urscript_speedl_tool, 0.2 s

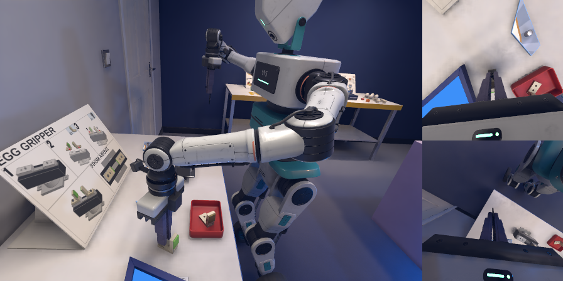R 7 231 1086, -1 100 0, 44 0 -90, 4. L -90 484 389, 0 100 0, 39 0 92, 9. Base. Camera 517, 3 43 90, 100 -8 0

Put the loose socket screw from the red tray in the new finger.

speedl(in_tool([0.000, 0.000, 0.000, 0.00, 0.00, 0.00]), a=5) # right
rq_move(255) # right
speedl(in_tool([-0.001, 0.002, 0.005, 0.00, 0.00, 0.00]), a=5) # left
rq_move(255) # left
set_base([0.000, 0.000, 0.00])
